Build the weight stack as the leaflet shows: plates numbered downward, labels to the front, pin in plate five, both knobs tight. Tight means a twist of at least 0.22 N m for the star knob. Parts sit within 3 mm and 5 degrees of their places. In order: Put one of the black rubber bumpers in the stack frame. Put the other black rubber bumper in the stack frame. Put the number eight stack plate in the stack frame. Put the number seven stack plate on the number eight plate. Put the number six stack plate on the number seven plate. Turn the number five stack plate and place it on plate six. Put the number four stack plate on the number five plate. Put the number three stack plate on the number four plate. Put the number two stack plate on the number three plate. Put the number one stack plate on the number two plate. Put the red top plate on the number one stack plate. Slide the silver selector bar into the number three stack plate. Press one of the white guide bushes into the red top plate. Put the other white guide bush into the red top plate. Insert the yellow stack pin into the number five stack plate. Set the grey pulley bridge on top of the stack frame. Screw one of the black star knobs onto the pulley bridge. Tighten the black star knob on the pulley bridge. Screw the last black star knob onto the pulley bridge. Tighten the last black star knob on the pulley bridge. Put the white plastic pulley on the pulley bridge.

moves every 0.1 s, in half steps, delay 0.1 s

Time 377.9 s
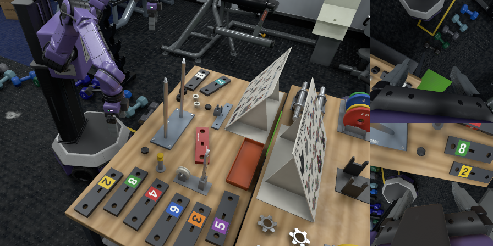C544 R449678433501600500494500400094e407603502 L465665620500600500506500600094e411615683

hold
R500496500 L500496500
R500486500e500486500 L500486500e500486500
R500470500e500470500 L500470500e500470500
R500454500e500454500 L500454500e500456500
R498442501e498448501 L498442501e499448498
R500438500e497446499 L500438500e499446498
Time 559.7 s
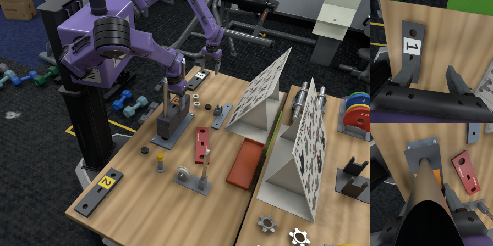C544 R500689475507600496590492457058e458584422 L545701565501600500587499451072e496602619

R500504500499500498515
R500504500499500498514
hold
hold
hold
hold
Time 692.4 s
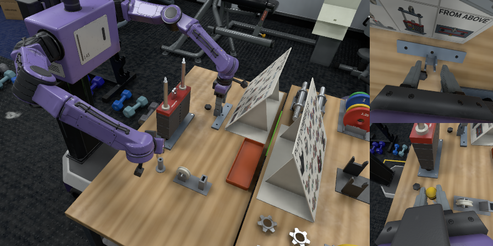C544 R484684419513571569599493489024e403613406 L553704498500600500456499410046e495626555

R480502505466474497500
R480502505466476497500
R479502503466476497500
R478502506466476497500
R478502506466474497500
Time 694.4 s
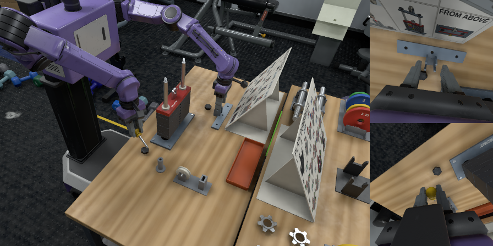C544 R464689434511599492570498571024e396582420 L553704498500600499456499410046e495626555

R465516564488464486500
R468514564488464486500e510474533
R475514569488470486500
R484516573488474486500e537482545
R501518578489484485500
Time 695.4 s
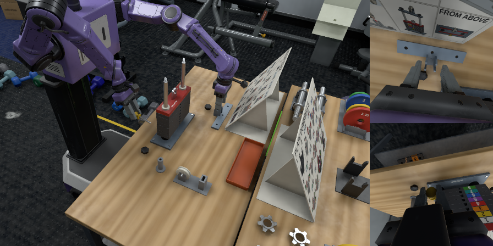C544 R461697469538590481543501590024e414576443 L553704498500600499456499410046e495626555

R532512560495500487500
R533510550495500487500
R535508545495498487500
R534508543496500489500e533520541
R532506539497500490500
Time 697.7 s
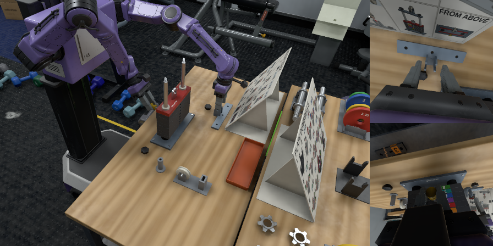C544 R476699484551582475543501590024e428583460 L553704498500600499456499410046e495626555

R513500495
R511500496
R508500498
hold
R502498499
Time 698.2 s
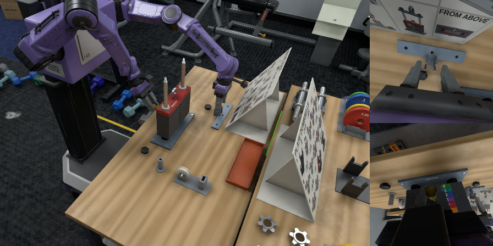C544 R478700483551582475543501590024e428583459 L553704498500600499456499410046e495626555

hold
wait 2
R502500499
R505500497
R509500495
R510500494
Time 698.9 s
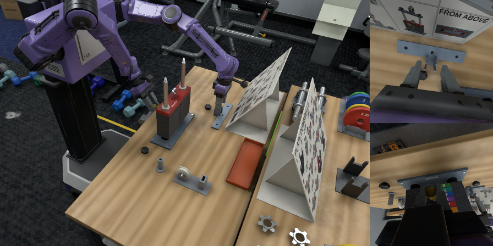C544 R479700483551582475543501590024e428583459 L553704498500600499456499410046e495626555

R512500493
R512498493e503506489
R512498493
R512498493
R512500493
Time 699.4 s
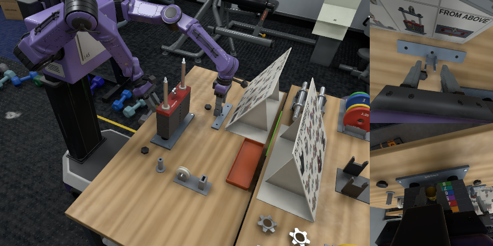C544 R481699482551582475543501590024e428584457 L553704498500600499456499410046e495626555

R512500493
R510500494
R509498495
hold
R502500499
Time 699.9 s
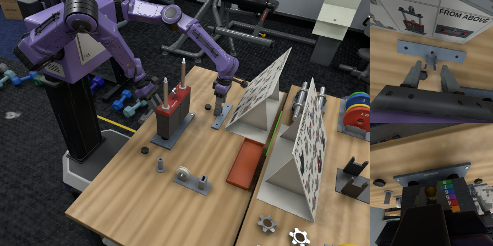C544 R484699480551582475543501590024e428585457 L553704498500600499456499410046e495626555

hold
R500500500
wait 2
R502500499
R505500497
R509500495
R510500494
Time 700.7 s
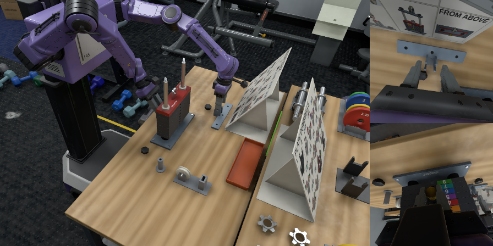C544 R485699480551582475543501590024e429585456 L553704498500600499456499410046e495626555

R512500493
R512500493
R512498493
R510500494
R510500494
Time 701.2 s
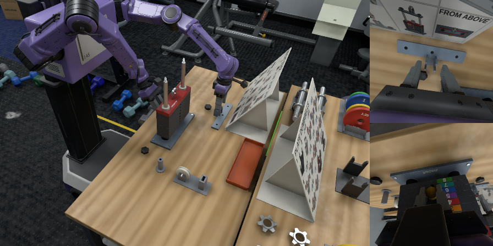C544 R487699478551582475543501590024e429585456 L553704498500600499456499410046e495626555

R509500495
R508500498
R507500496
R505500497
hold
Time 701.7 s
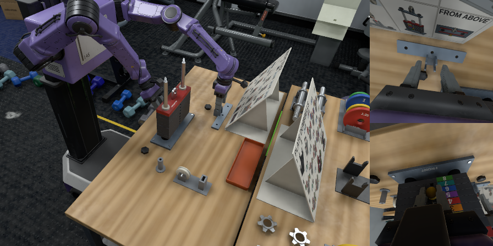C544 R489700478551582475543501590024e429586455 L553704498500600499456499410046e495626555

R503498498499500498500
hold
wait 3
R505498497
R507498496
hold
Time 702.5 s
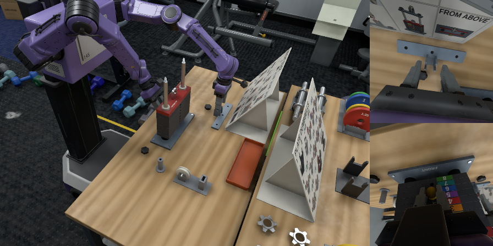C544 R489700477551582475543501590024e429586455 L553704498500600499456499410046e495626555

hold
R507500496499500498520
hold
hold
R502500499
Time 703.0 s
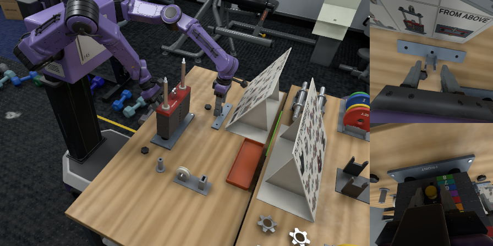C544 R490699477551582475543501590044e429586455 L553704498500600499456499410046e495626555

hold
hold
hold
R498498501
R495496503
R485490506
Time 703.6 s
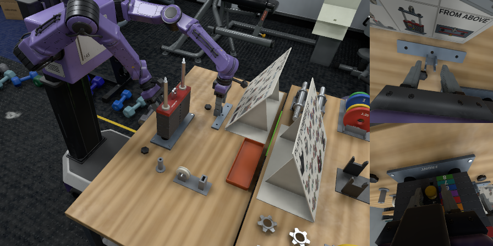C544 R490699477551582475543501590044e429586455 L553704498500600499456499410046e495626555

R478486510
R469476515501500502500e482478497
R466466517
R463458516502500503500
R464454514503500505500
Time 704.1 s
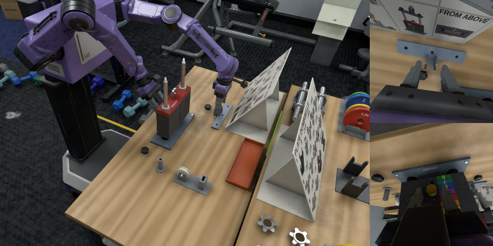C544 R484694480551583475543501590044e425580455 L553704498500600499456499410046e495626555

R463458503505500509500
R458466487507500512500
R453480462509500516500
R449494439509500520500e450496420
R446506422511500524500
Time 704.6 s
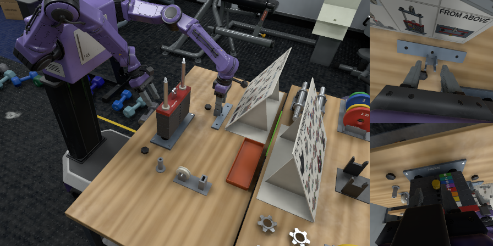C544 R475687477544587479543500590044e414575446 L553704498500600499456499410046e495626555

R444512414512500525500
R447514411513500527500
R450516413513500527500e439530408
R464522417512500525500
R478530418512502525500
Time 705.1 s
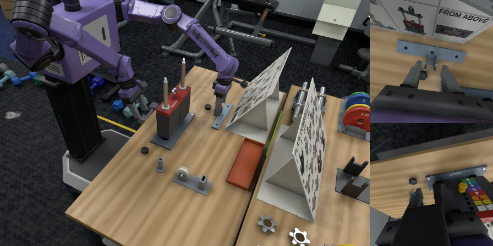C544 R465689460528595487543500590044e403578429 L553704498500600499456499410046e495626555

R498538420510502526500
R513542426509500525506
R522546434510500522500
R526548444509500520500
R526548457507500517500
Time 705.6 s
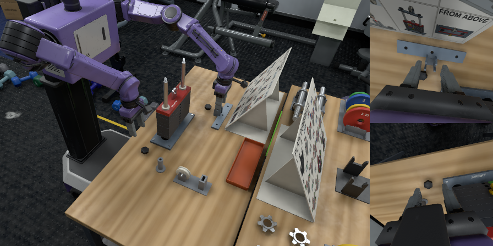C544 R465698442508600497543500590050e402592415 L553704498500600499456499410046e495626555

R524548470506500510500
R521544484504500507500
R517538493e526534497
R514526497501500502500
R511518499
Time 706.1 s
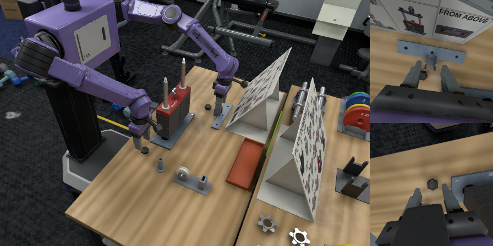C544 R469708436500600501543500590050e408599414 L553704498500600499456499410046e495626555

hold
R500504500500500500500
R500500500
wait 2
L500504500
L500510500
